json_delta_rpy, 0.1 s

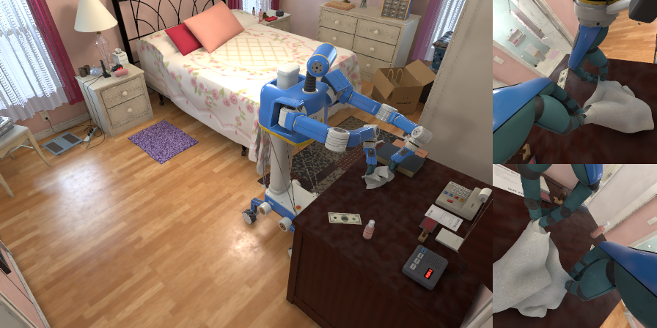R 510 -16 912, 0 0 -100, 63 -78 0, 0, tips 15 41 122, 20 55 124, 5 55 124. L 611 38 958, 0 0 -100, 27 96 0, 0, tips 15 -43 123, 22 -53 125, 4 -50 123. Base. Camera 1011 -1387 2121, -55 51 -66, 69 72 -2

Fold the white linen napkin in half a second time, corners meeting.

{"right": {"position": {"x": -0.6, "y": -6.4, "z": 7.0}, "rotation": {"roll": 0.0, "pitch": 0.0, "yaw": 2.5}}, "left": {"position": {"x": -5.6, "y": -0.4, "z": 7.0}, "rotation": {"roll": -1.4, "pitch": 0.0, "yaw": 0.5}}}
